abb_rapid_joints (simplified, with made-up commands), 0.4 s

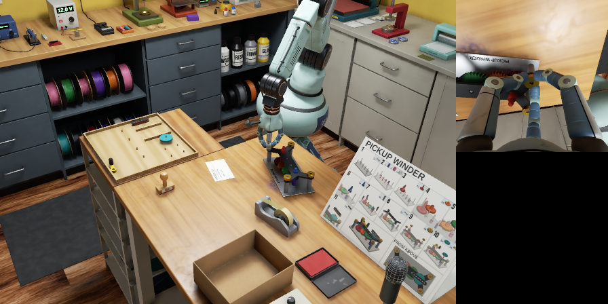R joints 89 32 107 13 43 152, -18 -479 882, -1 2 -100, -33 94 3, 15, tips 0 -15 146, 15 3 145, -11 13 145. Torso joints 233. Base. Camera 533 -1814 1824, -40 73 -56, 88 48 1
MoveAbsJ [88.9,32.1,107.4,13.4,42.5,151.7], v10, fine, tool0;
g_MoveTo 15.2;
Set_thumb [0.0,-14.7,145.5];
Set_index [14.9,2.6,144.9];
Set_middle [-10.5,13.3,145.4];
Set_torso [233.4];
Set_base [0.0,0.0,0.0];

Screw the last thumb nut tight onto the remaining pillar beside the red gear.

MoveAbsJ [88.7,32.0,107.3,13.3,42.6,152.8], v10, fine, tool0;
g_MoveTo 10.9;
Set_thumb [1.0,6.1,133.6];
Set_index [-15.7,2.9,127.8];
Set_middle [6.3,-17.9,125.4];
Set_base [0.0,0.1,0.0];
